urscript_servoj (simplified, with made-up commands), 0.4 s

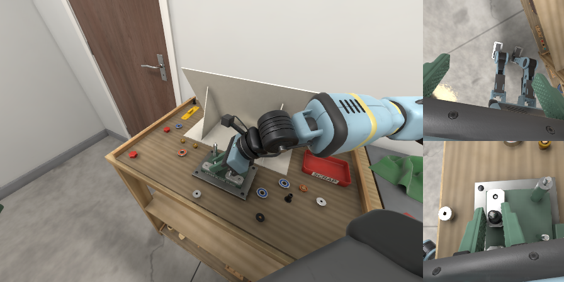R joints 130 58 -107 130 -108 44 28, 479 -138 929, 40 50 -77, 78 -62 0, 21. L joints 148 54 -77 123 125 -109 77, 348 232 1129, 0 0 -100, 0 -100 0, 110. Torso joints 378. Base. Camera 204 -28 1287, 71 -25 -66, -33 -94 0
right: servoj([2.2729, 1.0110, -1.8611, 2.2626, -1.8838, 0.7662, 0.4908])
right: rq_move(205)
left: servoj([2.5750, 0.9388, -1.3413, 2.1401, 2.1864, -1.9084, 1.3428])
left: rq_move(0)
set_torso([0.378])
set_base([0.000, 0.000, 0.0000])

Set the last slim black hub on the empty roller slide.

right: servoj([2.3634, 0.9616, -1.8178, 2.2211, -1.6815, 0.9093, 0.4261])
left: servoj([2.5741, 0.9398, -1.3417, 2.1393, 2.1851, -1.9086, 1.3408])
set_base([0.000, 0.000, -0.0002])
